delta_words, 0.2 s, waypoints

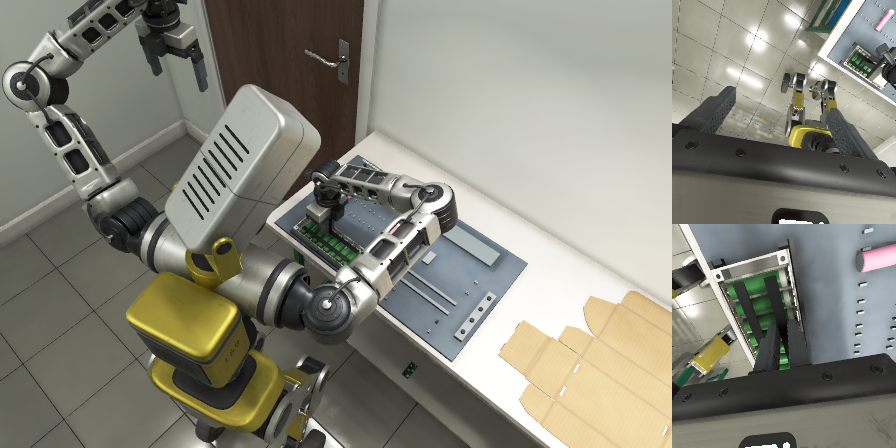R -6 1029 754, 0 100 0, 67 0 74, 11. L -324 628 854, 0 100 0, 90 0 -44, 110. Base. Camera 1076, 1 80 60, 100 -2 0

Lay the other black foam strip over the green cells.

R down 2 close 3 L right 0 B500500500
